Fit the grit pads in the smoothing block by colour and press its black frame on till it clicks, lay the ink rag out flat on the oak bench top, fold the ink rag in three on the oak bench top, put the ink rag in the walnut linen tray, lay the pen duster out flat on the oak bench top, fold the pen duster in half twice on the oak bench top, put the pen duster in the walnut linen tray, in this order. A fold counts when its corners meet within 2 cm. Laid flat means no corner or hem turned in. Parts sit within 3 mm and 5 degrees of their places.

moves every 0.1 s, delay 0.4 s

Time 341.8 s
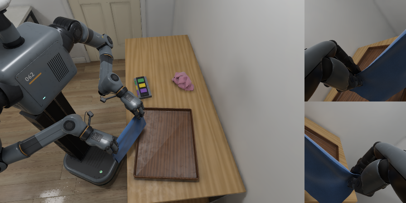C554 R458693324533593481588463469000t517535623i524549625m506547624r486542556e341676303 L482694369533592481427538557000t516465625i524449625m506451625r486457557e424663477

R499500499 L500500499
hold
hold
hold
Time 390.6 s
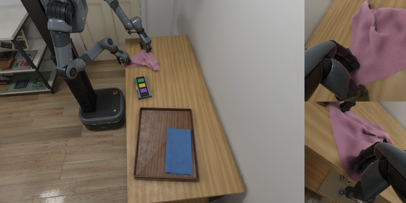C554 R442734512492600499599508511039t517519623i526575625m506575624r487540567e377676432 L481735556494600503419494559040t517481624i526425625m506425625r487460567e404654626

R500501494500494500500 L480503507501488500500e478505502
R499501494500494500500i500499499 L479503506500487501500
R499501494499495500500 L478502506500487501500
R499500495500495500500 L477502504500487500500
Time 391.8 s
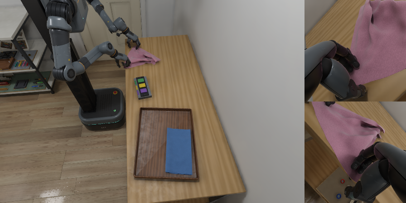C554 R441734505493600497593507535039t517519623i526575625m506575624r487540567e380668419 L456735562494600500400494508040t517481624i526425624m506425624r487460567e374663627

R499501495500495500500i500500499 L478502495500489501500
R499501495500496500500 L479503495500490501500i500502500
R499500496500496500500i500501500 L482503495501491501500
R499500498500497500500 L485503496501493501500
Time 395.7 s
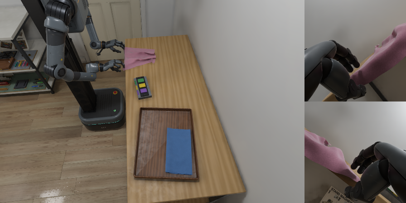C554 R438738502576565508563424515039t517519623i526574624m506575624r487540567e364671428 L432739560577564508436577502040t517481624i526425625m506425625r487460567e356668618

R512498501 L512499501
R509496501 L509497501
R506493500 L505493500
R503491500 L503490501
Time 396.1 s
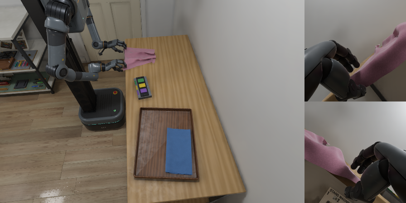C554 R442738503576564507563423514039t517519623i526574624m506575624r487540567e365672429 L437739560577564507436577502040t517481624i526425625m506425625r487460567e358668619

R501491500 L501490501
R500491500 L500491500
R500492500 L500493500
R500494500 L500494500
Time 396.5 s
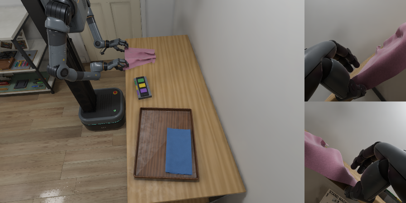C554 R446736503576564507563424514039t517519623i526574624m506575624r487540567e367673429 L440737561577564507436577502040t517481624i526425625m506425625r487460567e359668619

hold
hold
hold
hold
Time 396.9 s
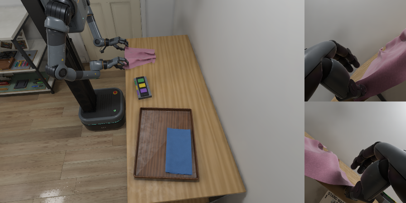C554 R446733503576564507563424514039t517519623i526574624m506575624r487540567e366671428 L440733561577564508436577502040t517481624i526425625m506425625r487460567e358666621

hold
L500500499
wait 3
R499500500t500504500i500496500m500496500 L499500500t500506500i501495500m500495500
R498501500 L498500500t500511500i501489500m500489500
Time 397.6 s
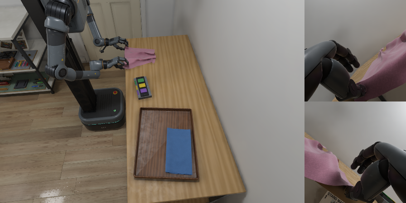C554 R446732503576564507563424514039t517519623i526574624m506575624r487540567e366671427 L440733561577564507436577502040t517481624i526425625m506425625r487460567e358666621

R497501500i500496500m500496500 L495501500
R497502500t500503500i500496500m500496500 L493503499
R498502500t500503500i500496500m500496500 L491506499t500503500
R499501500t500503500i500496500m500496500 L490508499
R499501500t500503500i500496500m500496500 L492509500
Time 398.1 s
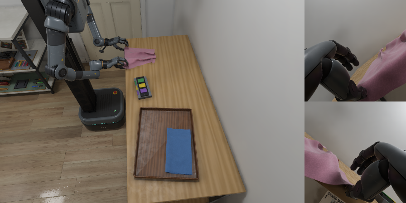C554 R445733503576564507563424514033t517522623i526571624m506572624r487540567e366671427 L440733561577564507436577502055t517488624i527418625m506417625r487460567e358666621

Rt500503500i500496500m500496500 L495510499
Rt500503500i500496500m500496500 L497511499
Rt500503500i500495500m500496500 L499509500
Rt500504500i500495500m500496500 L500506500
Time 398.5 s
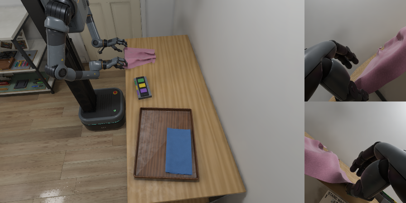C554 R445733503576564507563423514025t517525623i525566625m506567624r487540567e365671428 L436736560577564508436577502062t517493624i527414625m506414625r487460567e357667620

Ri500495500m500495500 L500504500
Rt500504500i500495500m500495500
Rt500504500i500495500m500495500
Rt500504500i500495500m500495500
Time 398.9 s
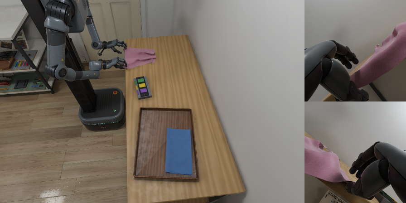C554 R444733503576564507563424514016t517529623i525561625m506562624r487540567e365671428 L435740560577563508436577502062t517493624i527414625m506414625r487460567e357668618

Rt500504500i499495500m500495500
Rt500504500i499494499m500495500
Rt500504500i500494499m500495500
Rt500504500m500495500
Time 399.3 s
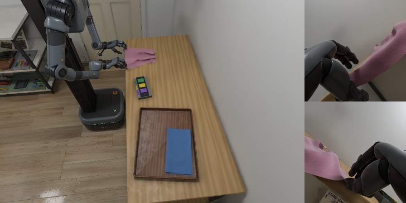C554 R444733503576564507563424514006t517533623i524555625m506556624r487540567e365671428 L435740560577564507436577502062t517493624i527414625m506414625r487460567e357669618

Rt500505500
Rt500507500
Rt501509497i500495498m500496498
Rt503522492i499488495m500491495r500500497
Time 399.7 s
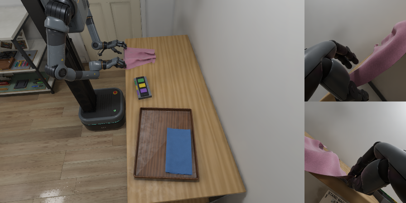C554 R444733503576564507563424514000t517536624i524551625m506550625r487540567e365671428 L435740560577564507436577502062t517493624i527414625m506414625r487460567e357669618

Rt504532485i498482492m500485491
Rt505533484i498481491m500486491r500500497
Rr500500497
Rr500500497
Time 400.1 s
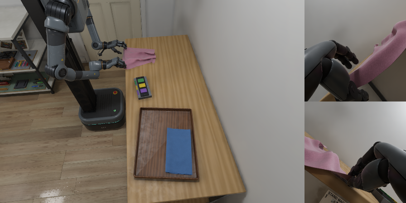C554 R444733503576564507563424514000t516537624i524551625m506548625r487540567e365671428 L435740560577564507436577502062t517493624i527414625m506414625r487460567e357669618

Rr500500497
Rr500500497 L503500501
L507500502
Rr500501497 L511500502
